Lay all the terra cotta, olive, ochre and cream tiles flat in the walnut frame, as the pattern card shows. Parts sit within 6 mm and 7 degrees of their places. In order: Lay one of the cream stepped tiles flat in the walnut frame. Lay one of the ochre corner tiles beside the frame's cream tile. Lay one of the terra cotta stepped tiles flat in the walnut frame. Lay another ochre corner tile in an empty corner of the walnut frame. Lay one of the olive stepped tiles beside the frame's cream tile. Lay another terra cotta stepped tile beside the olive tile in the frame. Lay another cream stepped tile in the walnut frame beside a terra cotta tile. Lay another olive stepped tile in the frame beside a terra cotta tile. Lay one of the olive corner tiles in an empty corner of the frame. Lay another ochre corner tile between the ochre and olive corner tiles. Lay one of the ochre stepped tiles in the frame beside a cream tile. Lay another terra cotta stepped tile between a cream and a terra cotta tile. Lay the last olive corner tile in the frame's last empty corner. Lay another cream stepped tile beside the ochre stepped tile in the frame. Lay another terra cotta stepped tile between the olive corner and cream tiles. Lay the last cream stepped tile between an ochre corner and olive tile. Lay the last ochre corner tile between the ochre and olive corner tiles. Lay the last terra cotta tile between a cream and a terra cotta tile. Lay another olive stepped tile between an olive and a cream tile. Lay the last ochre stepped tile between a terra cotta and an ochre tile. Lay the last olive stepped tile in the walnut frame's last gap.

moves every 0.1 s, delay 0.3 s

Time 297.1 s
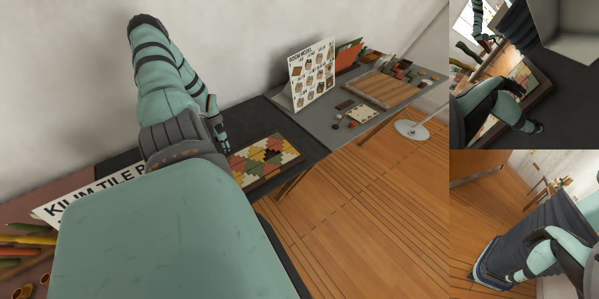C555 R577643204500600500402500479065t513501605i518578605m503578605e594570146 L485643355500600500444500583065t513500605i518422605m504422606e451534357 E566554

L439499492500496501500
L441498487501497500500
L442498482501497500500
L443498478500496501500
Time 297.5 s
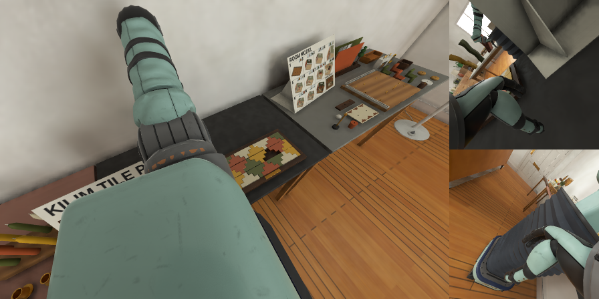C555 R577643204500600500402500479065t513501605i518578605m503578605e594570146 L458643356500600499438501579065t513500605i518422605m504422606e449530355 E566554

L445499474500496500500
L446499470500496500500
L447498468500496501500
L449498466500497501500
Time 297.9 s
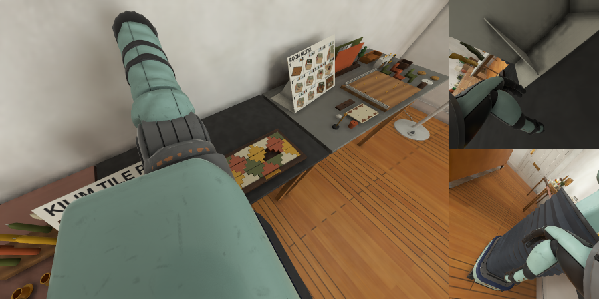C555 R577643204500600500402500479065t513501605i518578605m503578605e594570146 L433643348500600500434500575065t513500605i518422605m504422606e446532355 E566554

L451499465500497500500
L456504468500496500500e481528492
L462508471500497501500
L472509478500498501500
